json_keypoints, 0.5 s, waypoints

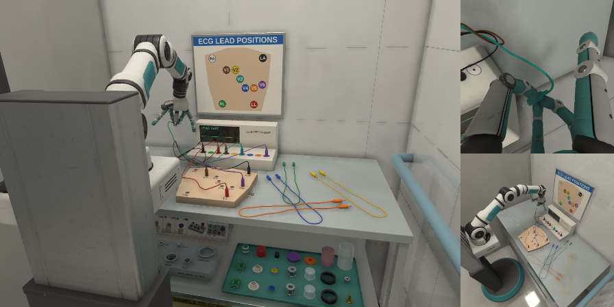R 805 175 170, 16 27 -95, 94 26 23, 9, tips 0 -12 130, 100 -32 140, 7 11 131, -7 11 131, -89 -29 145. Base. Camera -583 -429 570, 91 22 -35, 23 -97 -3
{"arm": {"points": [785.6, 142.7, 284.3, 791.4, 171.6, 167.0, 818.7, 179.2, 173.9], "thumb": [0.0, -12.0, 130.2], "index": [99.7, -32.3, 140.2], "middle": [6.6, 10.9, 131.4], "ring": [-6.8, 11.1, 131.0], "little": [-89.4, -29.1, 145.0]}, "base": [0.0, 0.0, 0.000]}

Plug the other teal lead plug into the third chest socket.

{"arm": {"points": [814.3, 103.9, 275.3, 843.9, 144.4, 165.8, 862.6, 144.3, 172.7], "thumb": [0.0, -3.9, 123.9], "index": [100.0, -32.4, 140.0], "middle": [2.7, 3.5, 124.9], "ring": [-2.4, 4.0, 125.4], "little": [-89.9, -29.4, 144.6]}, "base": [-0.1, 0.0, 0.000]}
